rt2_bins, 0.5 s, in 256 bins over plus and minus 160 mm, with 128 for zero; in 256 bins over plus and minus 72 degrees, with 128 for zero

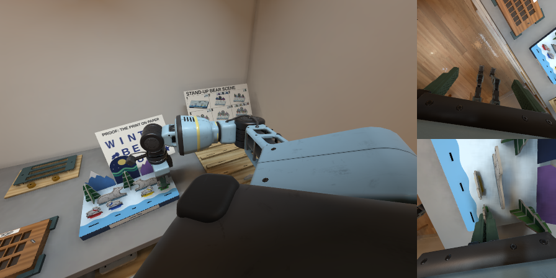R 458 -371 57, 0 1 -100, 82 -57 -1, 2. L 493 125 331, 0 0 -100, 0 -100 0, 110. Base. Head -63 34. Camera 116 -79 541, 37 -74 -56, -89 -45 0

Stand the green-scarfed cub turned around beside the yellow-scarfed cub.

0 128 128 124 128 128 128 254 128 128 128 128 128 128 0 128 128 128 128 128
